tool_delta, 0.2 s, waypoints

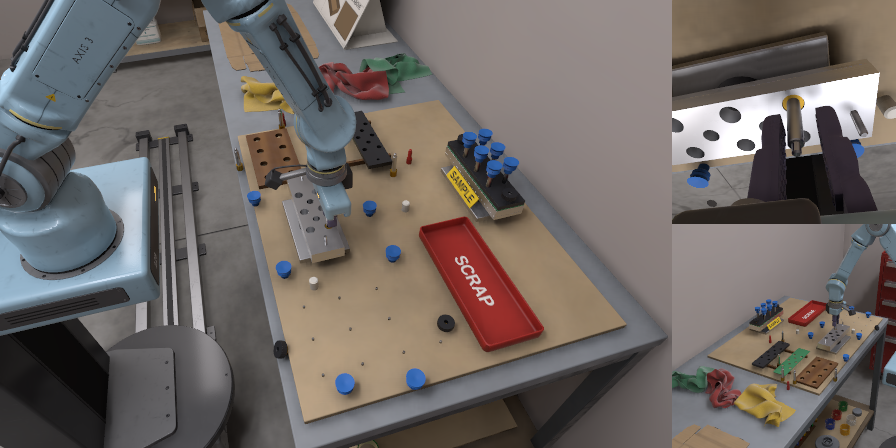R -25 587 585, 0 100 0, 28 0 -96, 21. Base. Camera 683, -1 73 69, 100 2 0

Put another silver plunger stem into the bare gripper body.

R502496486500500500500 B500500500
